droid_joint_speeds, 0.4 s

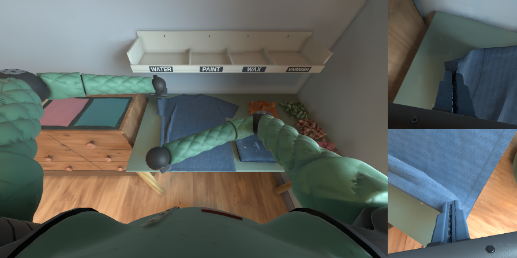R joints 61 13 -101 128 -144 96 -11, 417 167 832, 32 14 -94, -76 -55 -34, 2. L joints 85 41 -107 96 -136 69 -103, 908 261 874, 53 26 -81, 17 -97 -20, 4. Torso joints 730. Base. Head 0 52. Camera 140 4 1481, 61 0 -79, 0 -100 0

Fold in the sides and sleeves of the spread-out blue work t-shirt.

[-0.05, 0.22, 0.02, 0.15, -0.18, -0.26, 0.02, 1.00, 0.09, -0.22, -0.06, 0.01, -0.02, 0.20, -0.16, 0.98, 0.000, 0.000, 0.000, 0.000, 0.00, 0.00]
